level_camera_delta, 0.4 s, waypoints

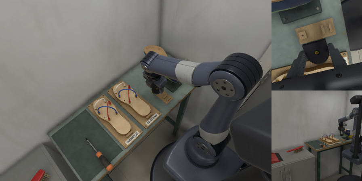R 56 777 531, 14 98 12, 69 -1 -72, 49. Base. Camera 884, -6 83 55, 100 7 0

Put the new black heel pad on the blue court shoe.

R505425503490446507490
